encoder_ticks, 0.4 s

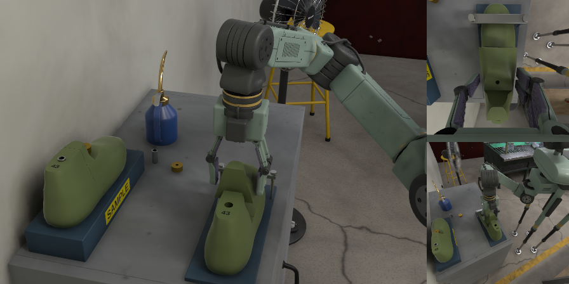R joints 25 110 -60 111 120 -108 -18, 535 225 1024, 0 1 -100, -91 -41 -1, 71. Torso joints 581. Base. Camera 121 853 1539, 52 -69 -51, -80 -61 2
2334,3296,1366,3308,3418,816,1842,71,581,0,0,2048

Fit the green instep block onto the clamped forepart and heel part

2335,3293,1366,3313,3417,818,1844,62,581,0,0,2048
